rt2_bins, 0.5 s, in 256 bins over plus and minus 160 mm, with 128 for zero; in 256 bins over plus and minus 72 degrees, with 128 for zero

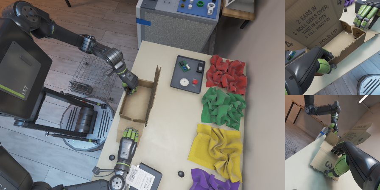R 472 -145 844, 2 53 -85, 8 84 53, 70, tips 15 1 124, 21 86 125, 4 86 125, -12 87 122, -28 89 109. L 439 92 867, -19 -17 -97, -95 29 13, 0, tips 14 -40 125, 25 -53 124, 4 -52 125, -12 -49 121, -26 -51 109. Base. Camera 565 -213 1615, -6 37 -93, 99 12 -1

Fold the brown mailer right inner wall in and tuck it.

0 136 157 177 133 127 125 143 128 142 128 128 119 128 128 124 127 128 128 128 128 128 129 121 127 97 127 114 129 255 130 121 121 128 133 126 128 130 127 128 129 127 126 127 128 128 128 128
